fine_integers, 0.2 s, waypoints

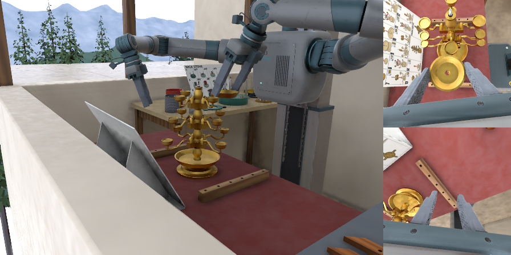R 581 -296 218, -24 22 -95, -66 -75 -1, 48. L 544 153 326, 7 -48 -88, -99 -14 0, 82. Base. Camera 1184 852 463, -57 -78 -26, -81 59 1
58110,-29623,21828,-27912,10526,4658,4786,54357,15292,32611,20829,-18170,5399,8249,0,0,0

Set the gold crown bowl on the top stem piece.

59105,-34038,19052,-29383,8241,3629,4786,54064,10254,36716,21002,-17999,5435,7249,0,0,0
